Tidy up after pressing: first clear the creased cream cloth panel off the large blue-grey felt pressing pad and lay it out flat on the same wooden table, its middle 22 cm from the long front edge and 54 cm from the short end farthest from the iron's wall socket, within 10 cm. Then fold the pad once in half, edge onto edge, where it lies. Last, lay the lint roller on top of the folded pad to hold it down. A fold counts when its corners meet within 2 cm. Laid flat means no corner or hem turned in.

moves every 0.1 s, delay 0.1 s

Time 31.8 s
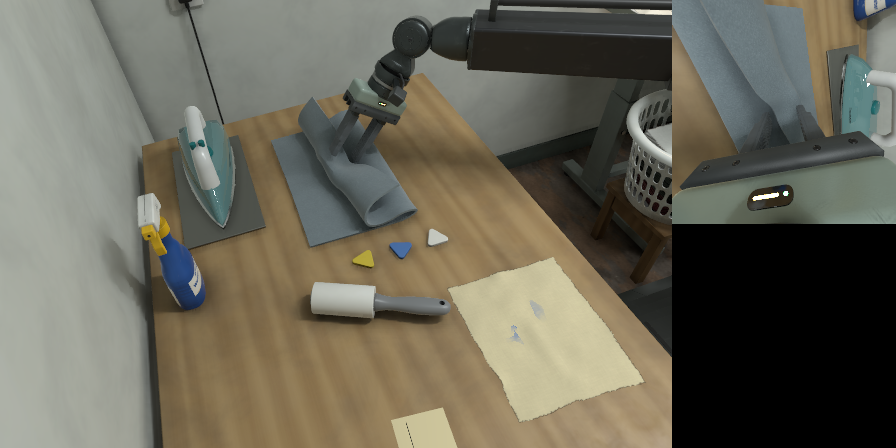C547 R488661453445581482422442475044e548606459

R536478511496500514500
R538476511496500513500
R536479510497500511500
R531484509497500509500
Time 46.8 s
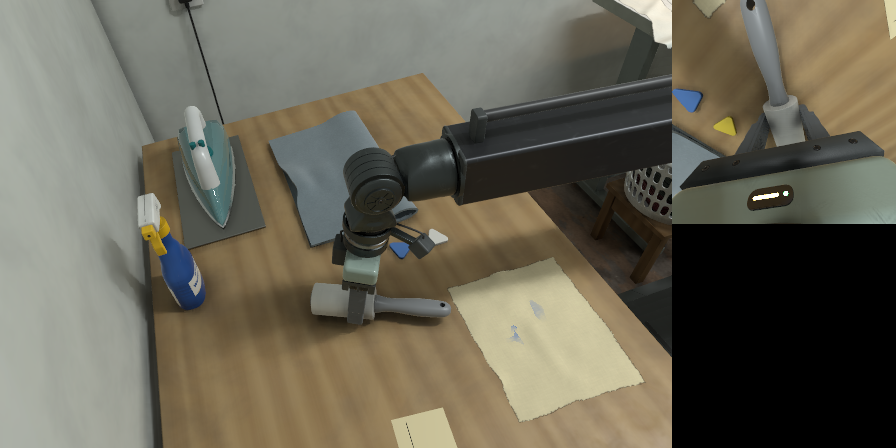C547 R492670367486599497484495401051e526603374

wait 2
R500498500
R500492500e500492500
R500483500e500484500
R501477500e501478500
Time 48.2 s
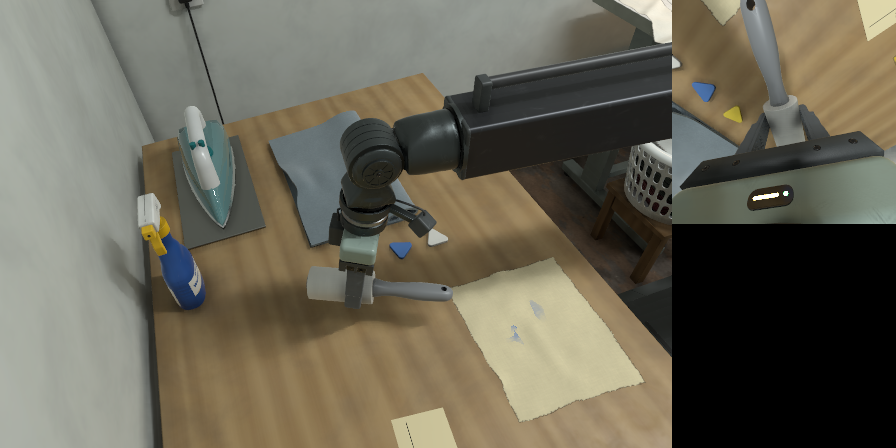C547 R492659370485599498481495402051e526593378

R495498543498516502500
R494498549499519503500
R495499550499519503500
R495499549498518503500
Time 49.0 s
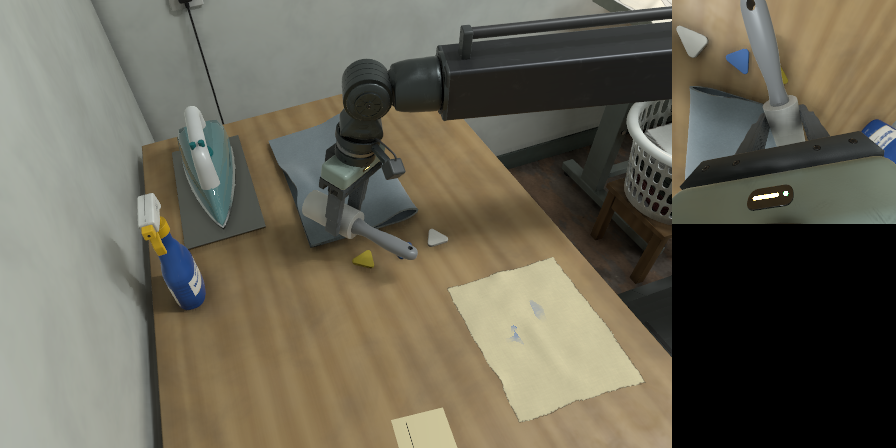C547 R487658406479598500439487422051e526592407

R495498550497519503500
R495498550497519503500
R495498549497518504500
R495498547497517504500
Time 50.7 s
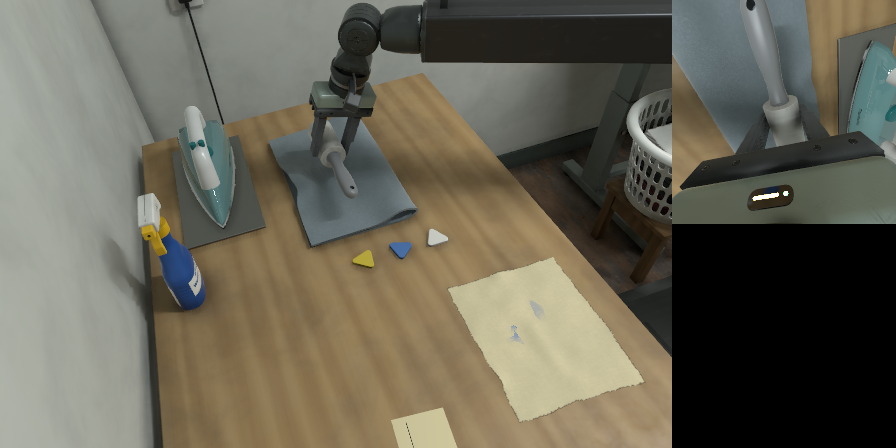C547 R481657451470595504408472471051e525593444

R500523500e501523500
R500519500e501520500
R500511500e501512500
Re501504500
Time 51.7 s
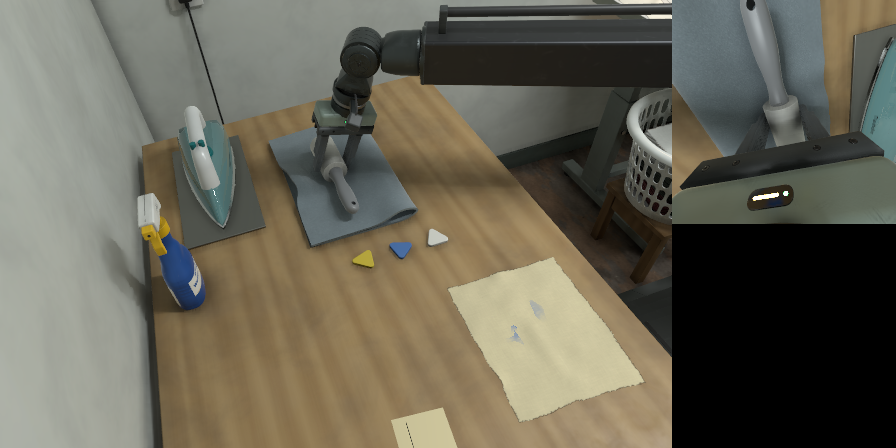C547 R481667451470595504408472471051e525603444

hold
hold
hold
hold
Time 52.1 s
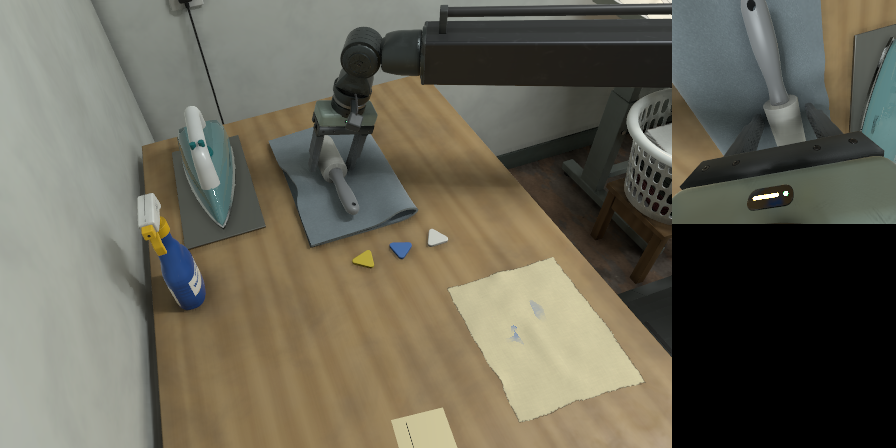C547 R481667451470595504408472471072e525603444

R500495500e500496500
R500487500e500488500
R500479500e501480500
R500472500e503477499
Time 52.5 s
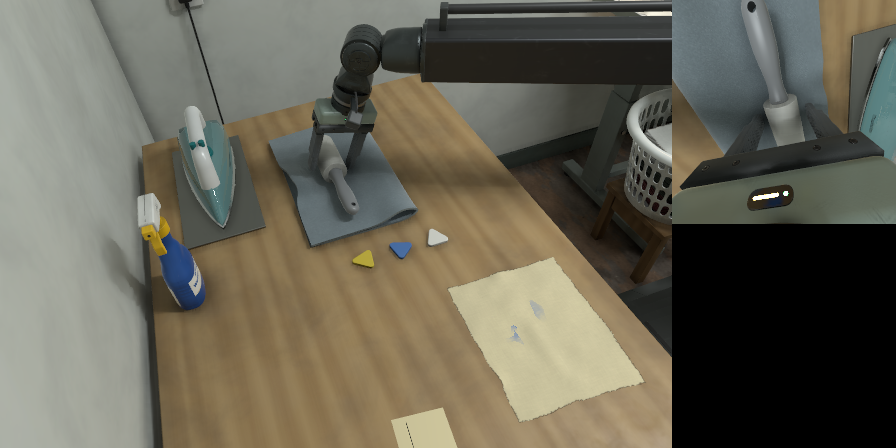C547 R481663451470595504408472471072e526598444

R500470500e505477499
R500470500e504477499
R500471500e502477500
R500472500e501477500
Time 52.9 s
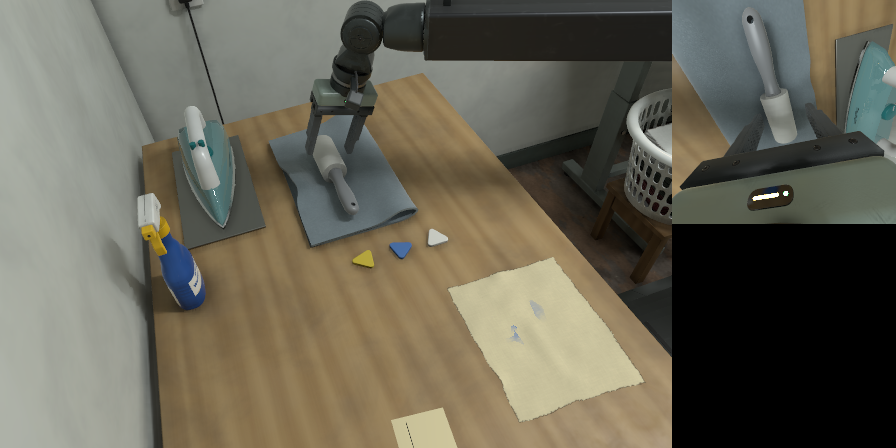C547 R481653451468595504409471471072e526588444

R500473500e500477500
R500477500e497477500
R500485500e497484500
hold
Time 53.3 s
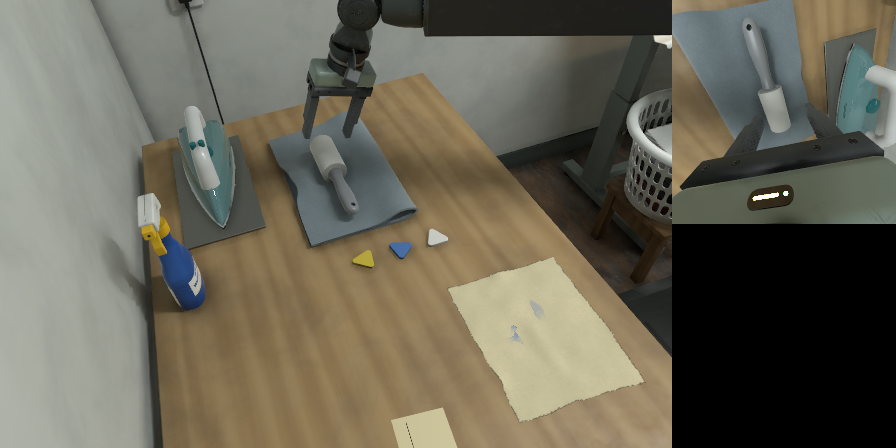C547 R481644451469595504409472471072e526580444

hold
hold
hold
hold
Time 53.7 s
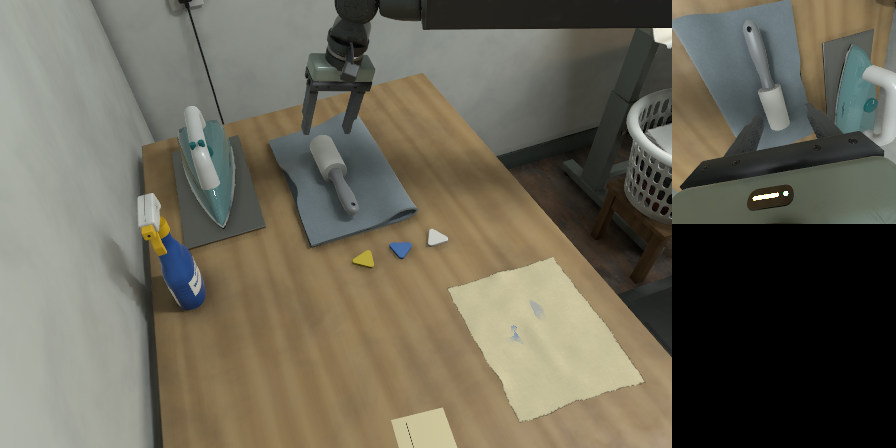C547 R481643451470595504408472471072e525579444

hold
hold
hold
hold
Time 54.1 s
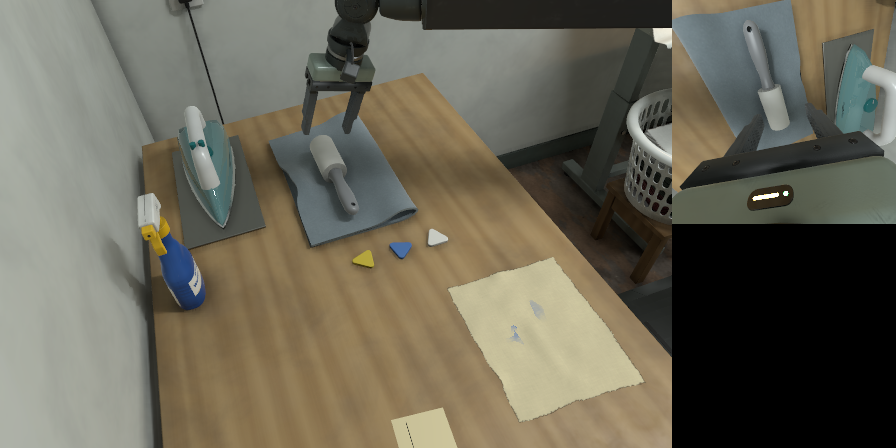C547 R481643451470595504408472471072e525579444

hold
hold
hold
hold
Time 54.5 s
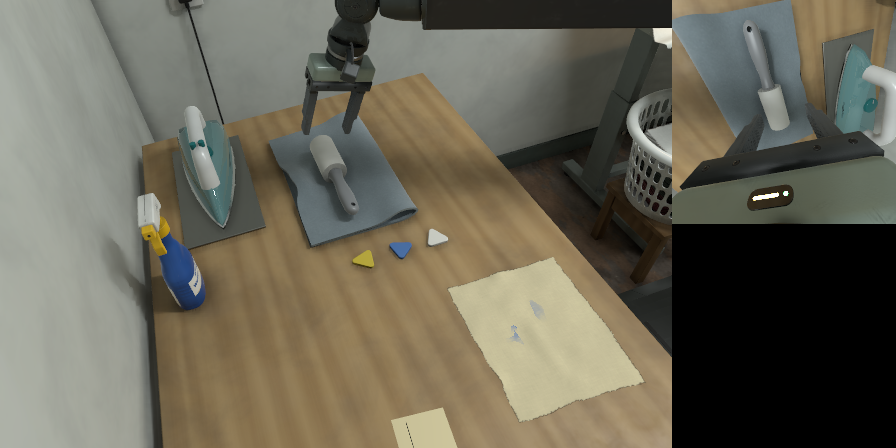C547 R481643451470595504408472471072e525579444

done
